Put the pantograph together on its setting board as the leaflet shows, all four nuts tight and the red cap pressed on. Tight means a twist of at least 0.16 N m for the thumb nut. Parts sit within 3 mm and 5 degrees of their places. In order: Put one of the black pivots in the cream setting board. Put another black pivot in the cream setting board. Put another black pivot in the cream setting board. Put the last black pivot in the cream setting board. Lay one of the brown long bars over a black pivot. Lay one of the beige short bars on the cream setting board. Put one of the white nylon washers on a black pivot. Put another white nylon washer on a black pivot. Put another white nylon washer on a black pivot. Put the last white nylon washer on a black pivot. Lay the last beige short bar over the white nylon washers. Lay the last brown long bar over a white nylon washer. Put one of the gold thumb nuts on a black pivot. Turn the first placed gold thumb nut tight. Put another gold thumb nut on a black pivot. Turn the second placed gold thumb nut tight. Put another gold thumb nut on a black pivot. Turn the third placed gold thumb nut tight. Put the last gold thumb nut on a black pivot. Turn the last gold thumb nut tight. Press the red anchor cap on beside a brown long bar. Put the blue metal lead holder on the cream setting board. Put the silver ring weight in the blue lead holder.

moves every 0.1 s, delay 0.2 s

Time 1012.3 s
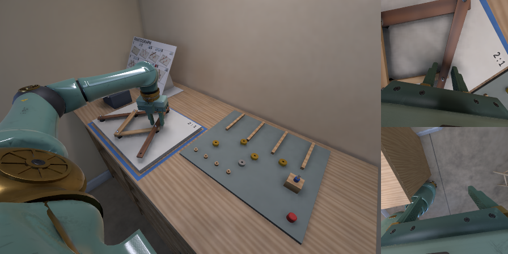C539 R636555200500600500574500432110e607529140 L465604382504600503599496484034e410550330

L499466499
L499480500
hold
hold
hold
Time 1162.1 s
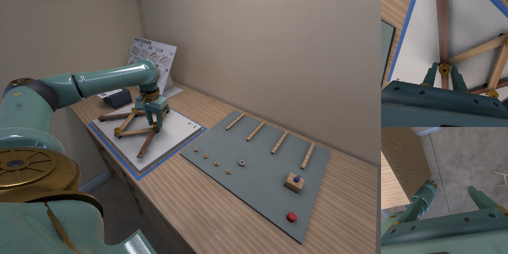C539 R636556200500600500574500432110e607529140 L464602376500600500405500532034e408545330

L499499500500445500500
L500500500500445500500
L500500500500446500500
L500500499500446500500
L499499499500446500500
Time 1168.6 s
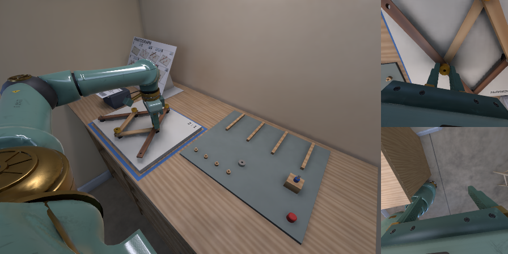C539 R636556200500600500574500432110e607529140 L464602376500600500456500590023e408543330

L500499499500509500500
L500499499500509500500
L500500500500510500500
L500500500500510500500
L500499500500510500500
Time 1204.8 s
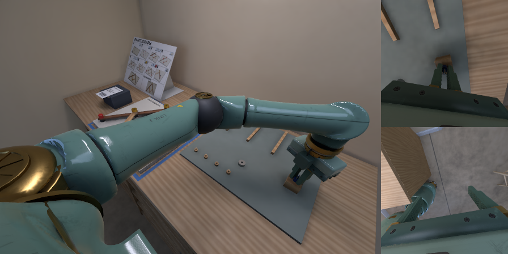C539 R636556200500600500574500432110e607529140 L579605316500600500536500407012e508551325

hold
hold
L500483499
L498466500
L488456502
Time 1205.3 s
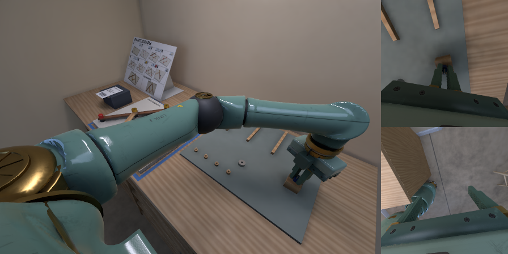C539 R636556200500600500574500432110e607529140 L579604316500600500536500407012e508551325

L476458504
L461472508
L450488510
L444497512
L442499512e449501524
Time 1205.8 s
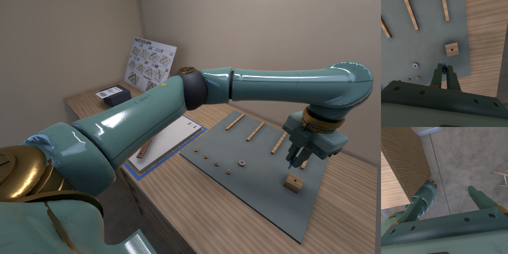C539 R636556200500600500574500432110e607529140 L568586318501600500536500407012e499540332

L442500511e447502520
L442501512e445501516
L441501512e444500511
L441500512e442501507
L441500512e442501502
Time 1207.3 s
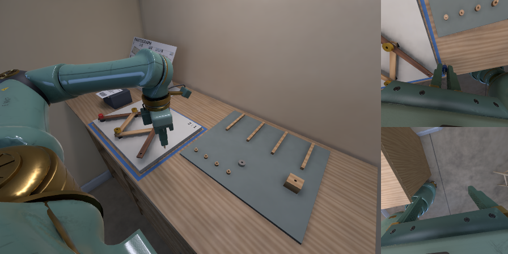C539 R636556200500600500574500432110e607529140 L477586336501600500535500407012e408540329

L467511507
L482508504
hold
hold
hold
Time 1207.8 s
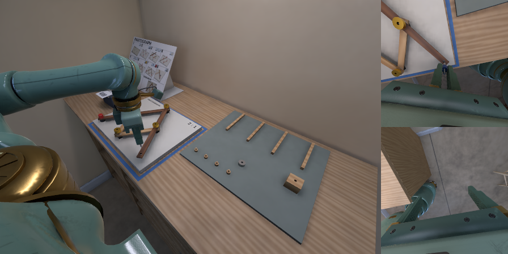C539 R636556200500600500574500432110e607529140 L459589340500600500536500407012e392539313

L497507498500500501500
L494514497
L495514498
L498510498
L499506499
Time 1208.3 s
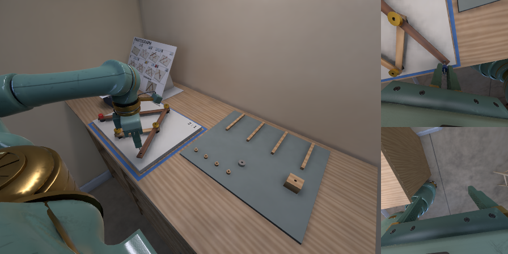C539 R636556200500600500574500432110e607529140 L457593339499600500535500407012e391539312

hold
hold
L500499500
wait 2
L500500501
L500502501
L500504500
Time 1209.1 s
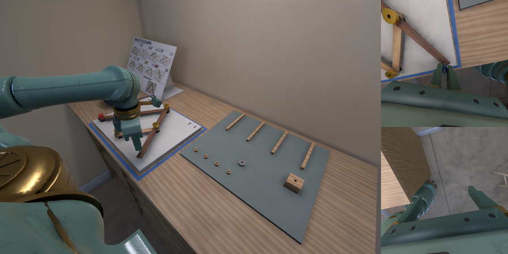C539 R636556200500600500574500432110e607529140 L457595339499600500536500407012e391539312

L500505499
L500505499
L500505500
L500505500
L500504500
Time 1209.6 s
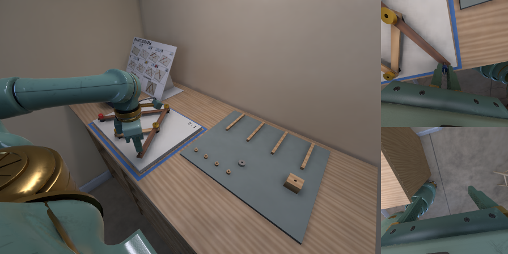C539 R636556200500600500574500432110e607529140 L457597339499600500536500407012e391539312

L500504499
L500505499
L500505500
L501505500e500504501
L501504500
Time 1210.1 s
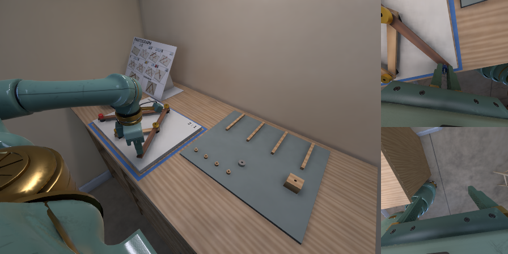C539 R636556200500600500574500432110e607529140 L457600339499600500535500406012e391539312

L500502500
hold
hold
L501500499
L503500499
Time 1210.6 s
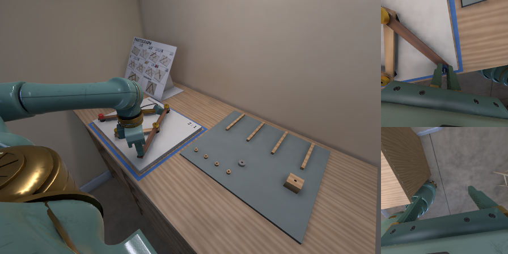C539 R636556200500600500574500432110e607529140 L458602339499600500536500407012e391540312

L504500498
L503499498
hold
L500500500
L499501500
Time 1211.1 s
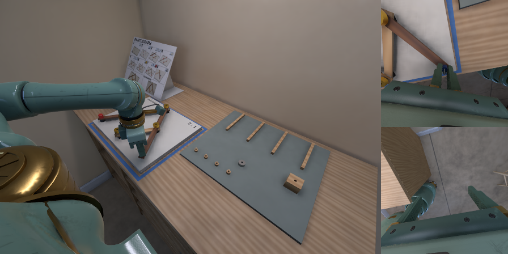C539 R636556200500600500574500432110e607529140 L459602339499600500536500407012e392540313

L497501500
L496501500
L497501500
L498501500
hold
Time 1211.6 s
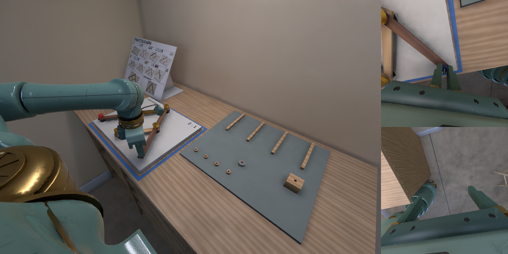C539 R636556200500600500574500432110e607529140 L458602339499600500535500407012e392540313

hold
hold
hold
L499501501
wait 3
L500500500
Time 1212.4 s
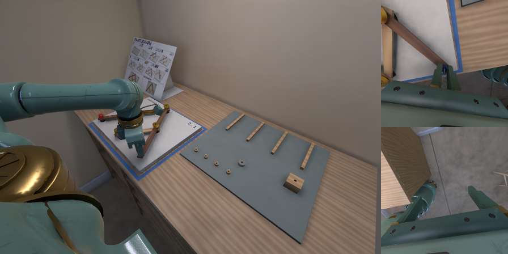C539 R636556200500600500574500432110e607529140 L458602339499600500536500407012e391540312

hold
hold
hold
L500500500500500500519
hold
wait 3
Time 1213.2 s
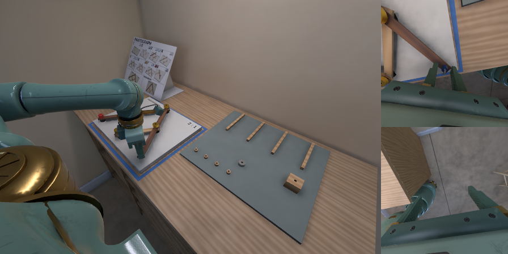C539 R636556200500600500574500432110e607529140 L458602339499600500536500407031e391540313

hold
L499486500
L501473500
L513468499500497500500
L528471498500495500500
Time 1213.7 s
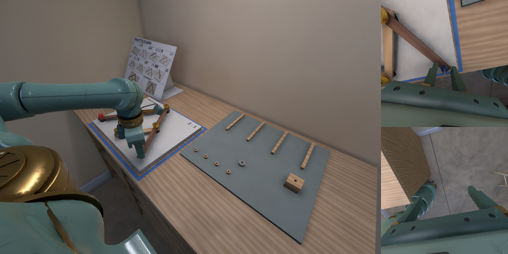C539 R636556200500600500574500432110e607529140 L458600339499600500536500407031e391540312

L541482498500492501500
L549494498500490500509
L552500497500489500500
L553500497500489500500
L553500497500489499500e551501530
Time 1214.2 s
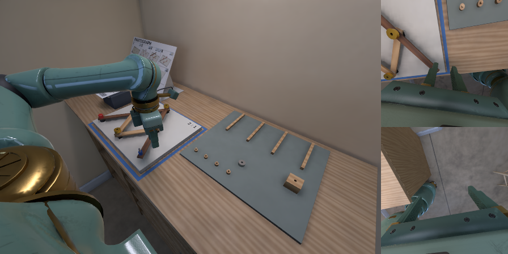C539 R636556200500600500574500432110e607529140 L474589338499600500546501411033e403540326

L553500498500489499500
L552500498500489499500
L552500497500489499500
L553499497501489499500
L553499497501489499500
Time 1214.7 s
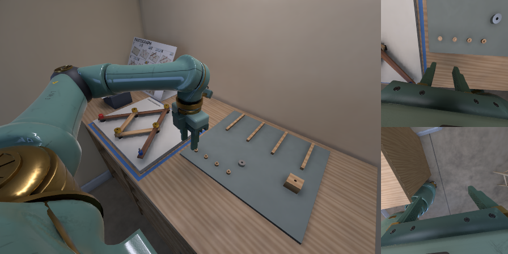C539 R636556200500600500574500432110e607529140 L502589338499600499563500422040e431542342

L553500497500489499500
L552500498500489499500
L551504498501489499500
L548509497501489499500
L533518498501491499500
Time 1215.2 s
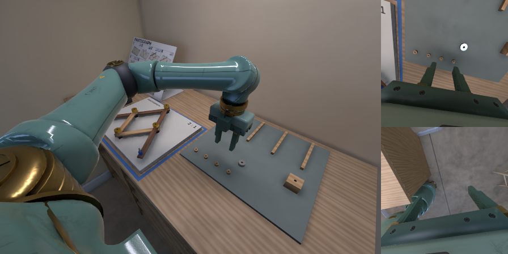C539 R636556200500600500574500432110e607529140 L530589336499600499577500437040e459540346

L518523499500493499500
L506516501500496499500
L501506501
L500500500
hold
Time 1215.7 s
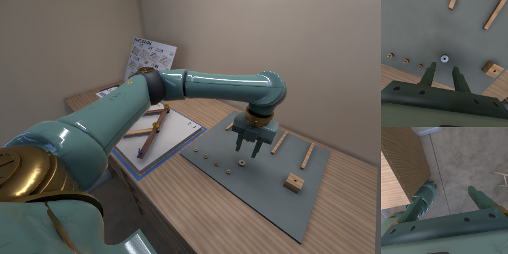C539 R636556200500600500574500432110e607529140 L545597335499600499586501449040e474544343

hold
hold
L500511501
L500522501
L499528501
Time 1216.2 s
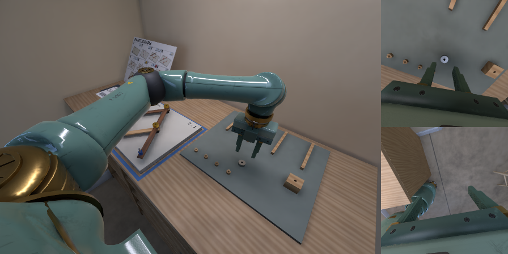C539 R636556200500600500574500432110e607529140 L545598336499600500586500449040e474544343

L499527501
L500521500501500499500
L500514500
L499507499
L499502500
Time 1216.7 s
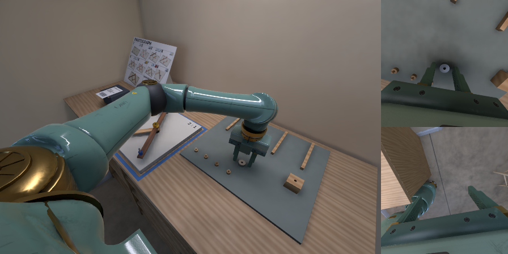C539 R636556200500600500574500432110e607529140 L545611336500600500586500449040e474551343

hold
L500499500500500500460
hold
hold
hold
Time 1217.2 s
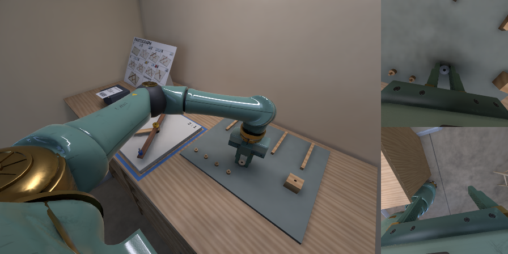C539 R636556200500600500574500432110e607529140 L545612336500600500586500449022e473552343

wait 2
L500485500
L499469500
L495457501e496478503
L488453502
L474458502
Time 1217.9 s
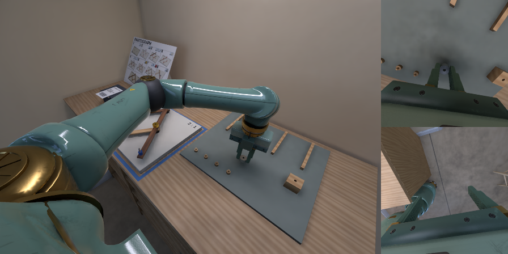C539 R636556200500600500574500432110e607529140 L545604336500600500586500449022e473549343

L461468502
L452482503
L448493504
L446499504
L446500504
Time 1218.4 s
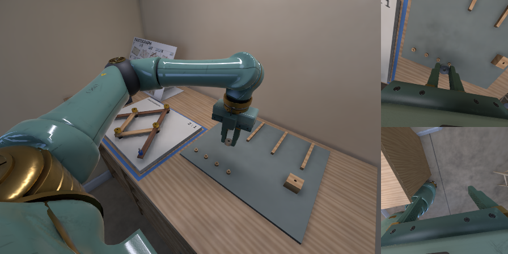C539 R636556200500600500574500432110e607529140 L527587338501600501586500449022e458538346

L445500503
L446499503
L446500503
L446500504
L445500504
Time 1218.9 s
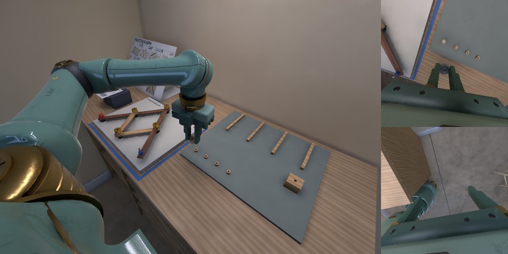C539 R636556200500600500574500432110e607529140 L499587339501600500586500449022e430539341

L444500504
L445501503
L448501503
L456502502
L467502502
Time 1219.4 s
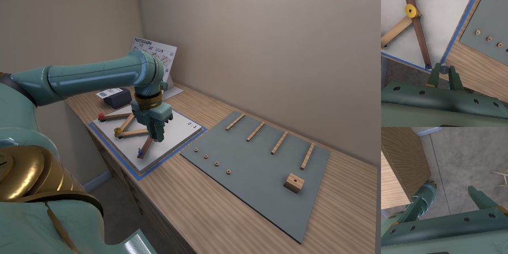C539 R636556200500600500574500432110e607529140 L471587341501600500586500449022e403540325

L481502501
hold
hold
hold
L497507496
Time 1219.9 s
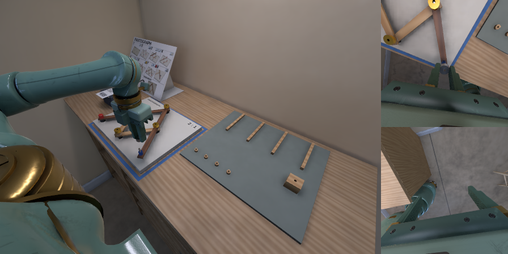C539 R636556200500600500574500432110e607529140 L459588342500600500586500449022e392541314

L495515492
L496517492
L498514496
L499507499
hold
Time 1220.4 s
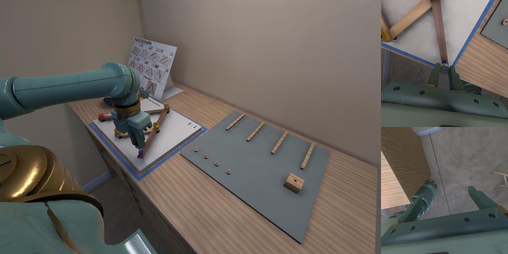C539 R636556200500600500574500432110e607529140 L458594339500600500586500449022e391541312

hold
L500500500
L500501500
L500502499
L499502499
L499503500
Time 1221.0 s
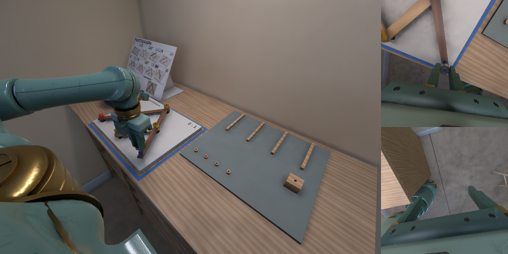C539 R636556200500600500574500432110e607529140 L458595339500600500586500449022e391541312

L500504500
L500505500
L500504499
L500504499
L500504500
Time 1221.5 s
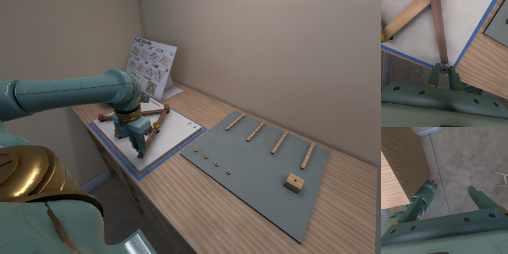C539 R636556200500600500574500432110e607529140 L458597339500600500586500449022e391541312

L500504500
L500503500
hold
hold
L499499500500500500514
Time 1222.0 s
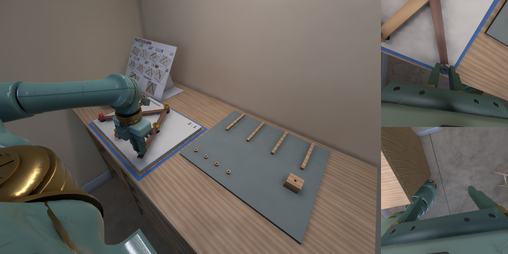C539 R636556200500600500574500432110e607529140 L458600339500600500586500449022e391541312

L499499499500500500503
hold
L500500500
Le501504501
hold
